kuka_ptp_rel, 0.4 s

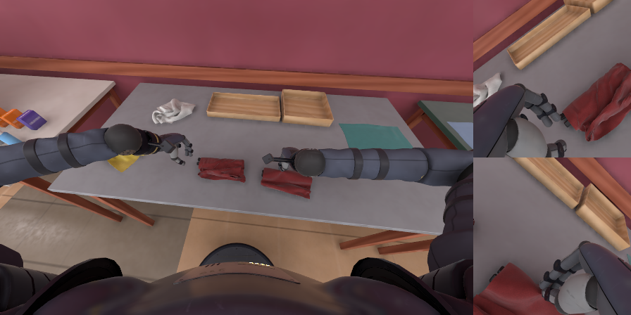R joints 75 54 -102 130 29 -78 95, 450 -181 57, 0 0 -100, 99 -11 0, 0, tips 15 42 124, 24 50 125, 7 50 125, -10 43 56, -22 42 51. L joints 81 68 -96 128 55 -49 57, 457 186 118, -6 -17 -98, -95 31 0, 25, tips 15 -27 124, 23 -67 125, 6 -67 125, -10 -40 66, -21 -39 60. Torso joints 683. Base. Head 0 54. Camera 123 0 585, 58 0 -81, 0 -100 0

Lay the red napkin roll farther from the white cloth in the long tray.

R: PTP_REL {A1 -0.06, A2 -0.54, A3 -1.39, A4 0.18, A5 -0.97, A6 -1.83, A7 3.43}
R: GRIP(52.9)
R: SET_thumb({thumb_x -0.8, thumb_y -40.0, thumb_z 3.5})
R: SET_index({index_x 2.1, index_y 34.6, index_z 2.9})
R: SET_middle({middle_x 0.8, middle_y 33.7, middle_z 2.2})
R: SET_ring({ring_x 0.6, ring_y -2.7, ring_z 8.7})
R: SET_little({little_x 0.3, little_y -1.2, little_z 6.1})
L: PTP_REL {A1 0.03, A2 0.02, A3 0.01, A4 0.00, A5 0.06, A6 0.00, A7 -0.04}
L: GRIP(25.9)
